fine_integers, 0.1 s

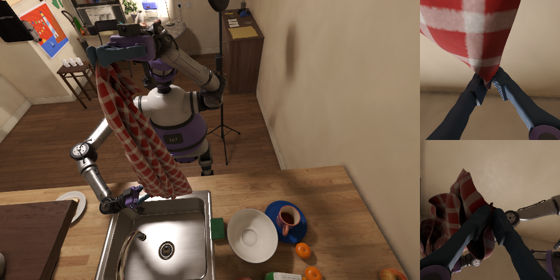R 564 -21 266, -19 95 25, -97 -14 -20, 1. L 593 59 852, 92 -25 31, 27 96 0, 2. Camera 925 240 1004, -63 -1 -78, 6 100 -6
56408,-2054,26597,-12064,7958,13074,142,59332,5856,85221,1687,12474,-2317,202

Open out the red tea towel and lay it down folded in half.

56569,-3976,31842,-12048,7614,11366,0,59132,6913,83714,1827,12641,-2391,0
